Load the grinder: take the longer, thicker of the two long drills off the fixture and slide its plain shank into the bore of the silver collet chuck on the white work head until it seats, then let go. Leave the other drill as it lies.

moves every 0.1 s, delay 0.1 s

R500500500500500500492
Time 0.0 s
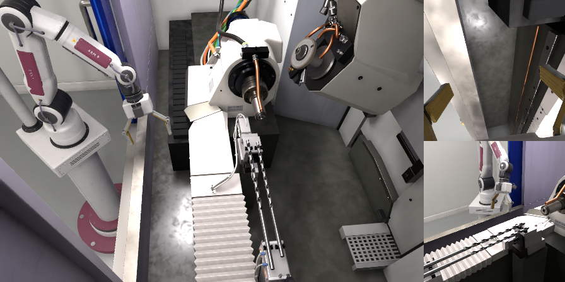C552 R440735435523591466596485523144

R502496498501503499500
R506490494502509496475
R513481488505518492500
R520472482509528486476
R528465474514538480500
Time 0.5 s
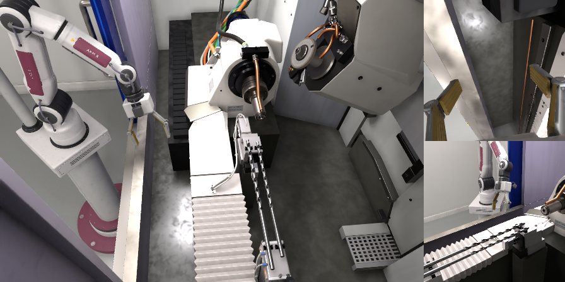C552 R442732433523591466597480512115

R535461467519546474473
R540460462524551470500
R543462459527553468477
R545465457531553467500
R546468456534552468478
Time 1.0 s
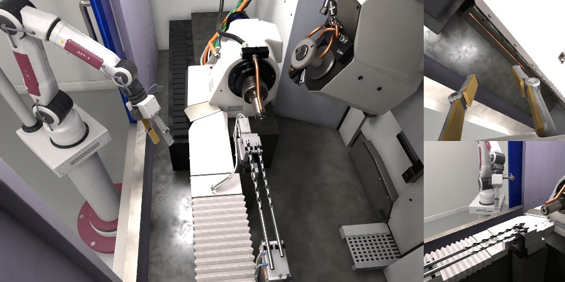C552 R456718421536589473572455447061

R545472456535549469500
R543476458535544472500
R541479460535540474485
R540482462536537476500
R540483462537535477500
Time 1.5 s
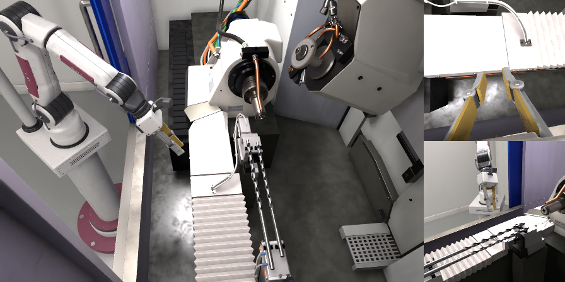C552 R472708405556581485508476403028

R542484460540534478500
R546484457545535479500
R550484453549535480500
R553485451552535481500
R555486450552532483500
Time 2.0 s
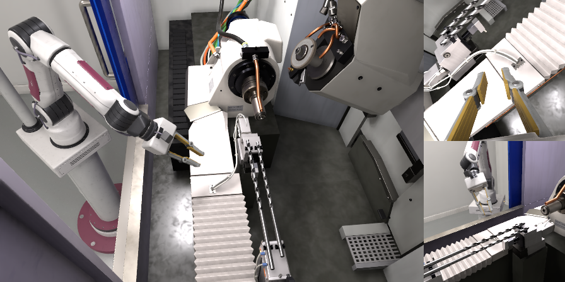C552 R489702388573568497464535414028

R555488450551530486500
R555491451547527489500
R554494453542524493500
R551497456535520496500
R548499460527516498500
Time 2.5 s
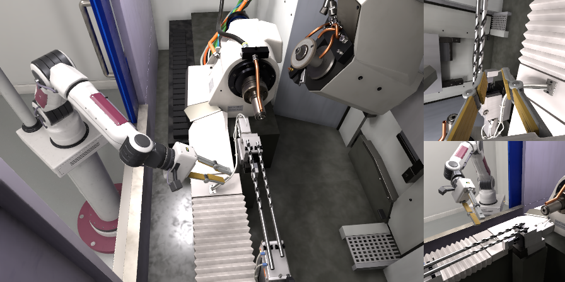C552 R509698369583555506449580469028

R542500465520512500500
R535502473512508500500
R526502480507505500500
R516502488
hold
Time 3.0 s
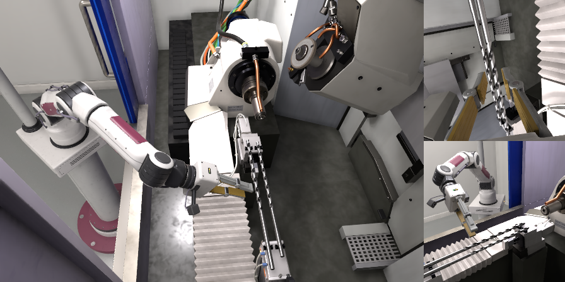C552 R523699357584554507446584495028

hold
hold
hold
hold
R505504501
R510508501
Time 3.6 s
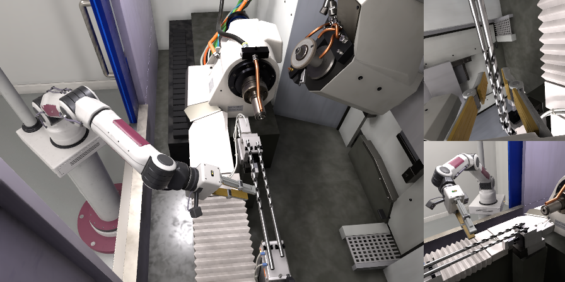C552 R525699356584553506447585496028

R517514502
R521516502
R521516502
R518512502
R512507501
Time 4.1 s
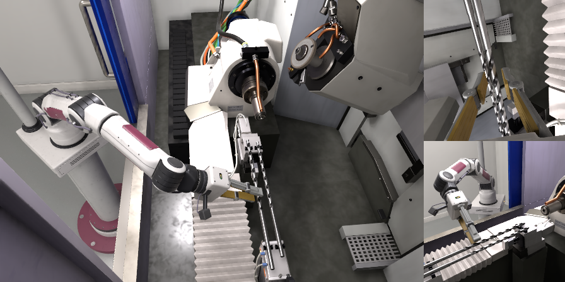C552 R531704357584553507447585496028

R506504500
hold
R501501500500500500472
hold
R500500500
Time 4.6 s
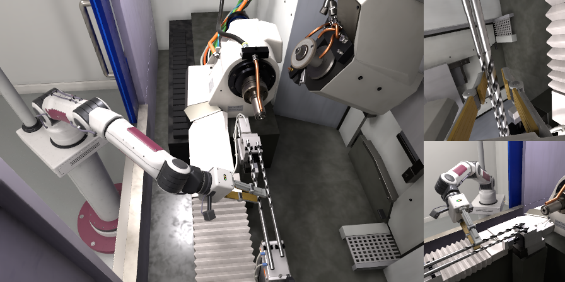C552 R533705357584553506447585496028

hold
hold
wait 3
R499492500500500498500
R498483500500500496500
R495468501498498493500
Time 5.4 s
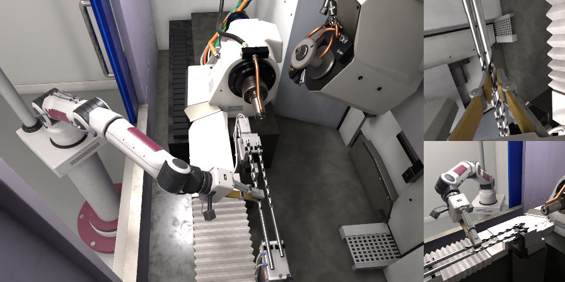C552 R533705357584553506447585496010

R493455501494496492500
R488444501487493491500
R484437500480490491500
R481433499471488491500
R479434496464486492500
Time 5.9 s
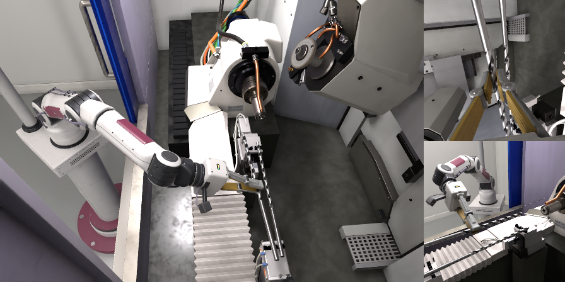C552 R530689357589545507456588484010

R479440494458484494500
R479446491454483495500
R481454490451483497500
R484460490448483498500
R487469490446482500500
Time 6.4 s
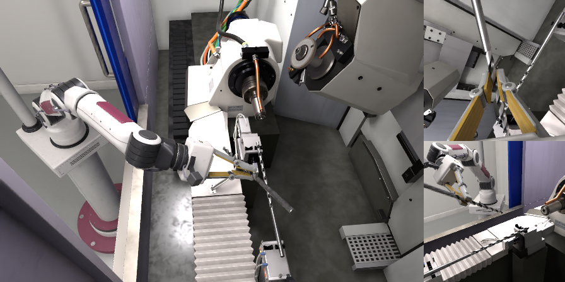C552 R523667355591541502472568432010

R489476490445481501500
R493483491445480503500
R496491492445480504500
R501498495445479505500
R505506498445477505500
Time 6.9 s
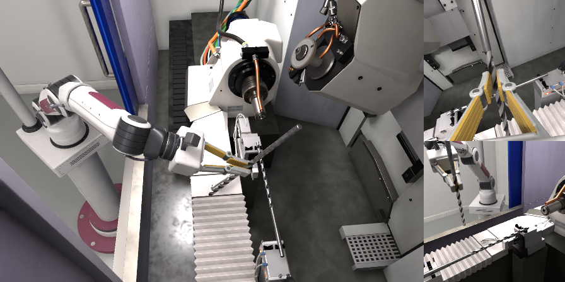C552 R519658351590542495494503400010

R511513503447476506500
R515520507448474506500
R521527512451473506500
R524534516453473505500
R529541521457473504500
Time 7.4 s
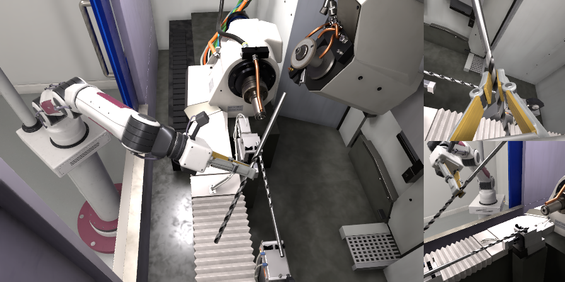C552 R523663352589546493526438426010

R533545526461473503500
R535549529468475502500
R534549530474477502500
R530548527482482501500
R526544522488486500500
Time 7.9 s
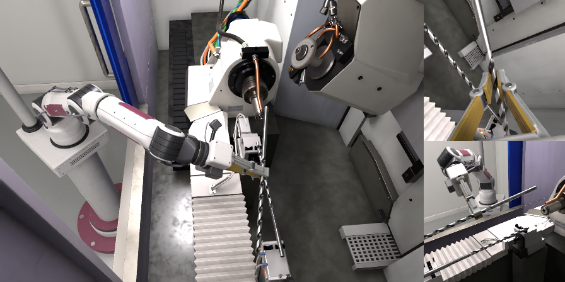C552 R535680362588548500547415478010

R519536516
R513527510497495499500
R507516505
R504509502
hold
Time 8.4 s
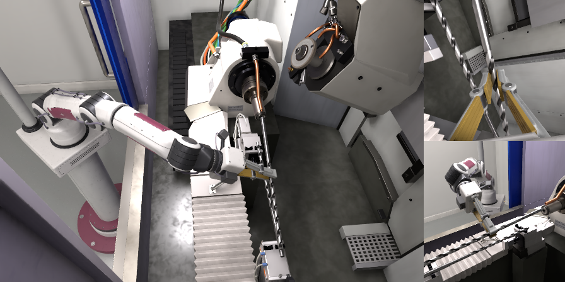C552 R542693368587549506549413493010

hold
R500499500499500500500
hold
hold
R499499501
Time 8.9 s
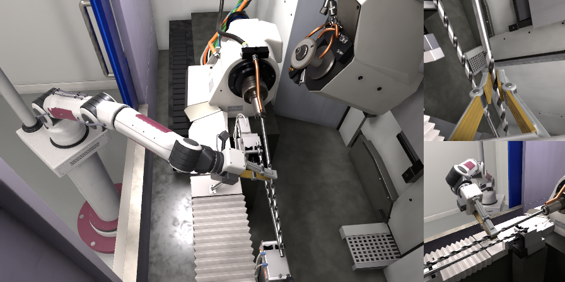C552 R543694368587549506549413494010

R499500502
R498501503
R498501504
R499500505
R499500506
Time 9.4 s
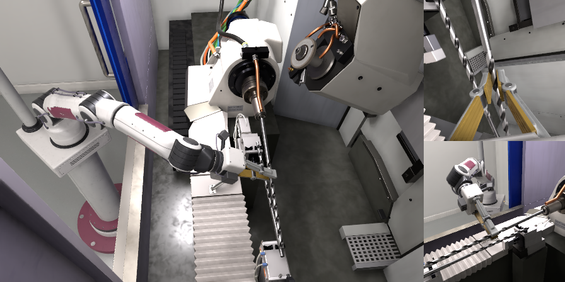C552 R543695369587549506549413494010

R499499506
R499500505
R499499504
R499500503
R498500502
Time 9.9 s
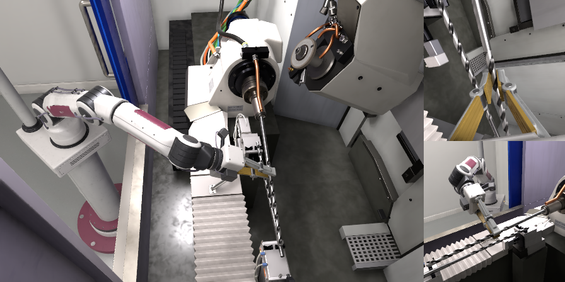C552 R542695371587549506549413494010

R498501502
R498502502
R499503501
R499503501
R498503501
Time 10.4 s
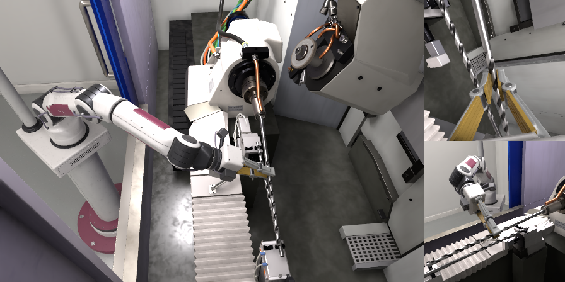C552 R542695371587549506549413493010

R498503501499499501500
R499501501
R500499502497498500500
R502497502
R502495503496497500500
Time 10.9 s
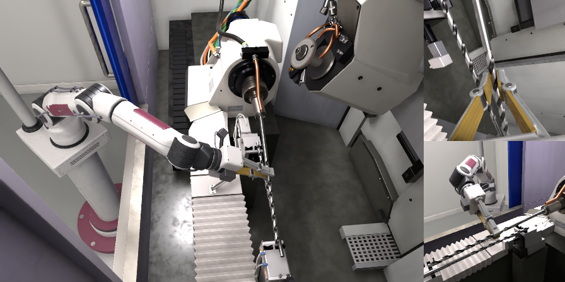C552 R541696371587549506550413493010

R503494503496497500500
R503493503495497500500
R504493503
R504493503496498499500
R504493504496498499500
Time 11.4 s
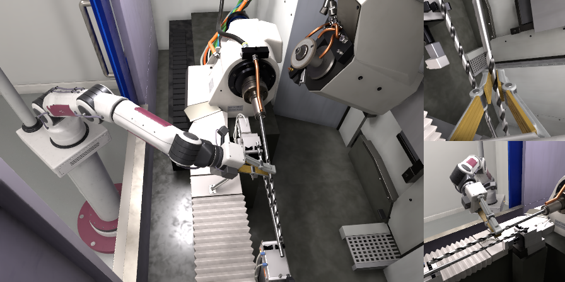C552 R542694372587550506550413497010

R503493505496498499500
R503493506496498499500
R502494506
R502494506497498500500
R501495506
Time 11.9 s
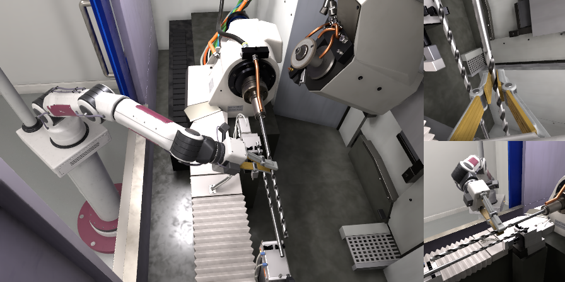C552 R544692374587549506549413502010

R501496507498499500500
R500498508
R500498508
R499499508
R499499508
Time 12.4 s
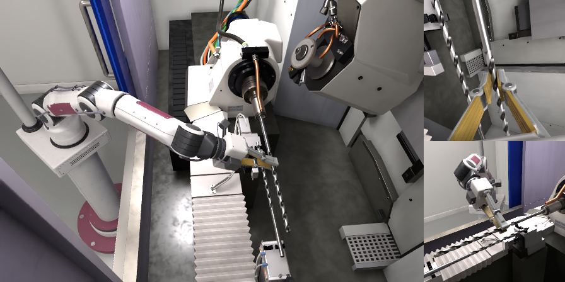C552 R544691377587549506549413504010

R499499508
R499499508
R499500508
R499500509
R499499509
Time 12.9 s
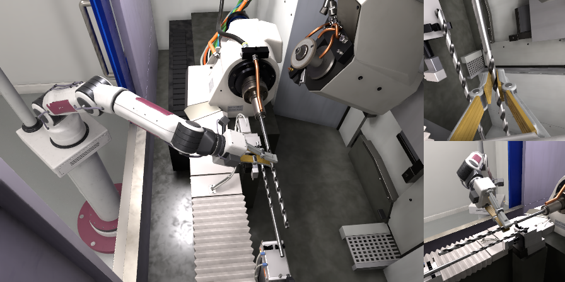C552 R544691380587549506549413504010

R499499508
R499499508499500500500
R499500508
R499500508
R499500508
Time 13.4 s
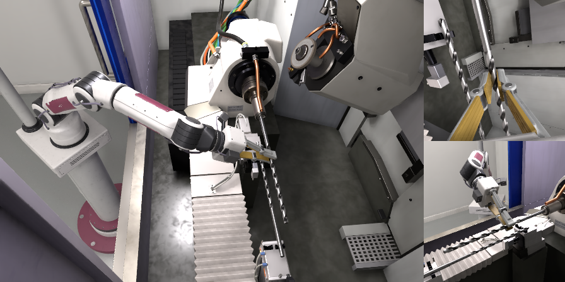C552 R544691383587549506549413504010

R499500508
R499500508
R500500507
R500499504
hold
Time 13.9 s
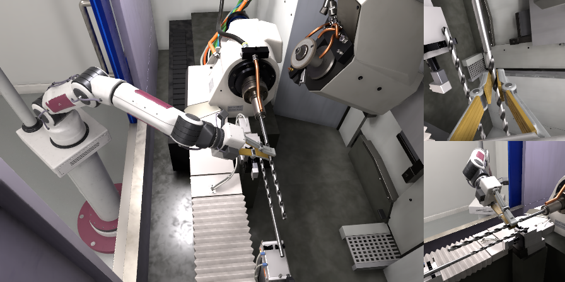C552 R543691385587549506549413504010

hold
R500500500
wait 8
R500500500500500500529
hold
hold
hold
hold
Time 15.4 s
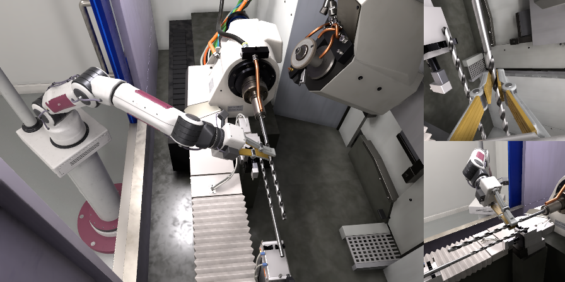C552 R543691385587550506549413504010

hold
hold
hold
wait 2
R498499500
R492495502
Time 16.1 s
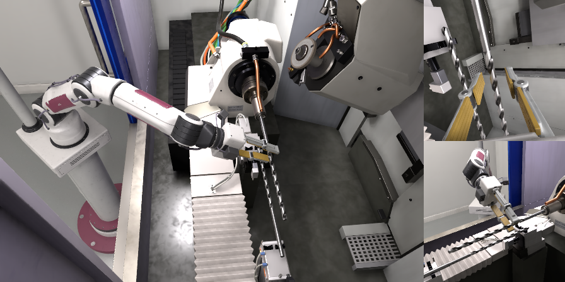C552 R543691385587549506549413504039

R483490502
R472484502
R462479502499499500540
R453475503499499500540
R448475505500500500540
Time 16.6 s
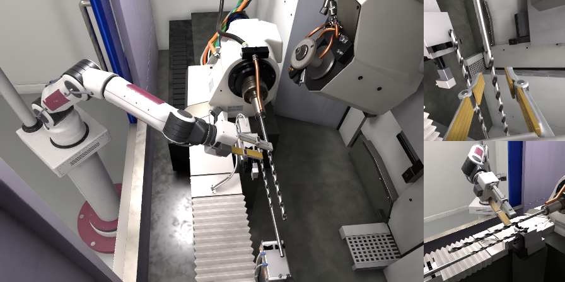C552 R537687386587549506549413504039

R448479508500500501540
R453484510500500501540
R462490509500499501540
R472495508500499501540
R484498505500499501540
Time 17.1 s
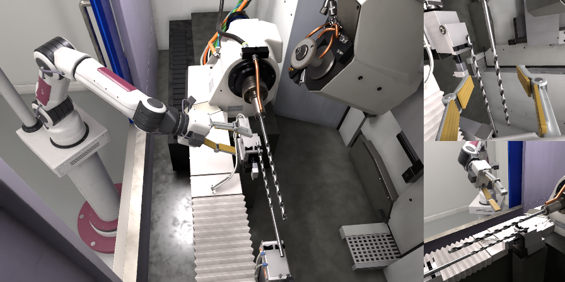C552 R518679389587549506548413505079

R492500503500500501540
R497500501500500500540
R499500500500500500531
hold
hold
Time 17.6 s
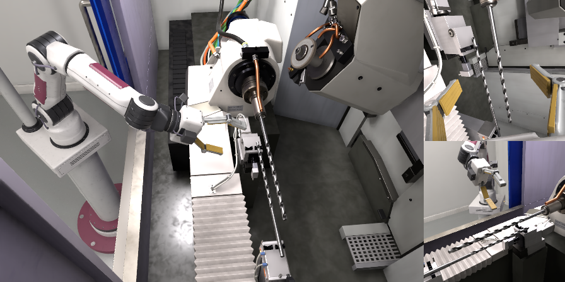C552 R514678390587549506549413505119

hold
hold
hold
hold
hold
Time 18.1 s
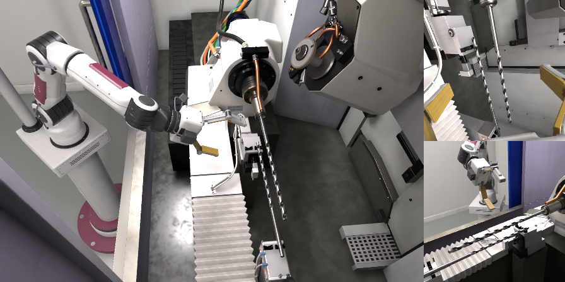C552 R514678390587549506549413505144

hold
hold
hold
hold
hold
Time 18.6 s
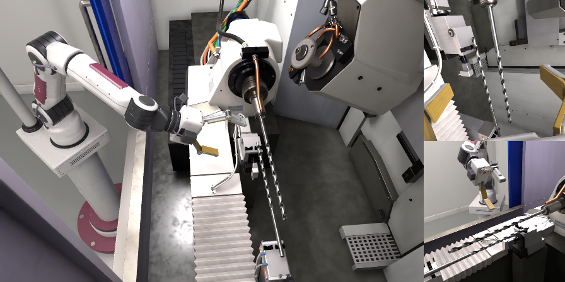C552 R514678390587549506549413505144

done
